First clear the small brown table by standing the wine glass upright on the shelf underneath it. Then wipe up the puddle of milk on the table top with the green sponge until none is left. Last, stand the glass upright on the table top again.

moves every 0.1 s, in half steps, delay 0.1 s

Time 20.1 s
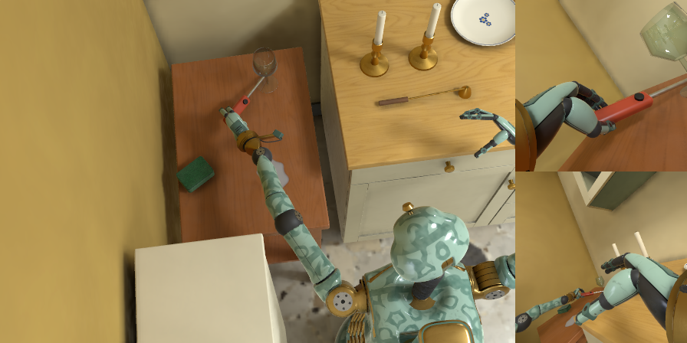C567 R596874423404517476471463588081t513490603i518589604m503590605e646877359 L441923468474575561558563448024t513481604i518444605m504444605e482898377

L500504493502510501500
L498502492500510500500
L498502492500512500500
L500502493500512500500
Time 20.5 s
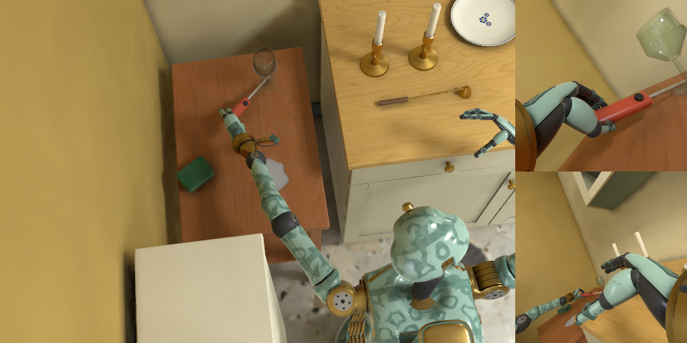C567 R596874423405517476471463588081t513490603i518589604m503590605e646877359 L440924468479575563553563443024t513481604i518444605m504444605e480899375

L500500493501510498500
L500500493500510500500
L499502490500512500500
L502500489500512500500
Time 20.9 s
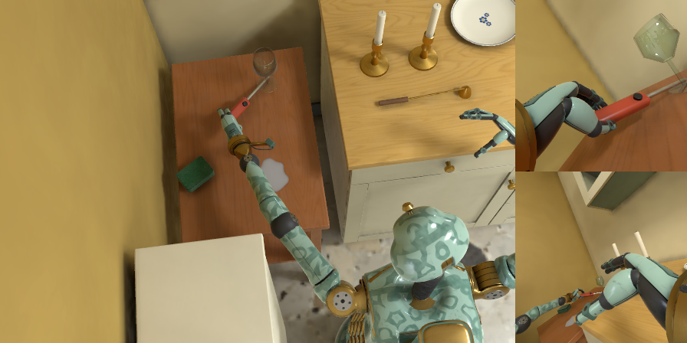C567 R596874423405517476471463588081t513490603i518589604m503590605e646877359 L439924468484575565548563439024t515481604i518444605m504444604e480900375

L501500488500512500500
L502500487500512500500
L504502486500512500500
L504502486500510500500t501473490m500506498
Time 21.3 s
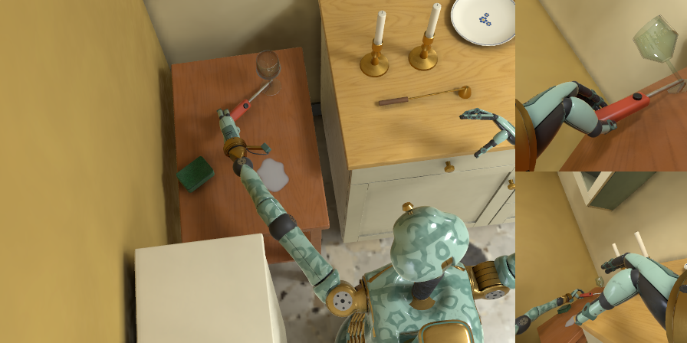C567 R596874423405517476471463588081t513490603i518589604m503590605e646877359 L439924467490575566543563435024t515481604i518444605m504445604e478901375

L504500486500512500500
L504500486500512500500
L507500486500512500500
L508498484500512500500
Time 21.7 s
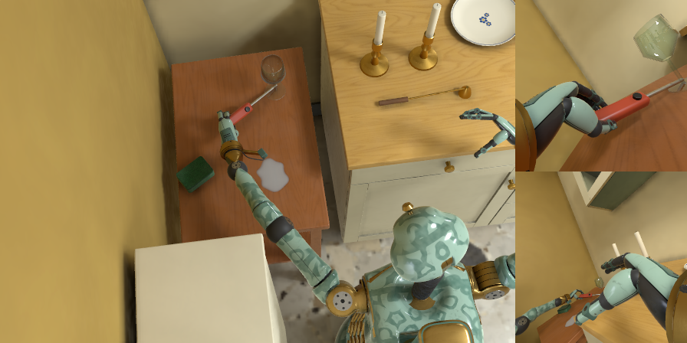C567 R596874423405517476471463588081t513490603i518589604m503590605e646877359 L440925465496575566537563432024t515481604i518444605m503445604e476902373

L507500483500512500500
L507500483500512500500
L507500483500510500500t500473490i499518493m500506499
L508500484500508500500
